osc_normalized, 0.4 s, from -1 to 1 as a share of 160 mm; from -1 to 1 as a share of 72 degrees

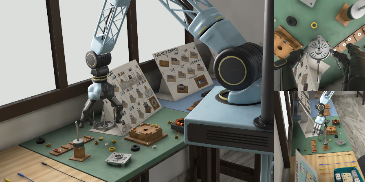R 679 -164 909, 0 0 -100, 87 49 0, 95, tips 0 -63 176, 30 95 176, 0 56 178, -30 95 176. Base. Camera -184 1257 1524, 42 -86 -29, -90 -42 -6

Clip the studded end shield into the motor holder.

[-0.375, -0.173, 0.001, 0.000, 0.000, 0.000, -0.06, 0.000, 0.000, 0.000, 0.000, 0.000, 0.000, 0.000, 0.000, 0.000, 0.000, 0.000, 0.000, 0.000, 0.000, 0.000]
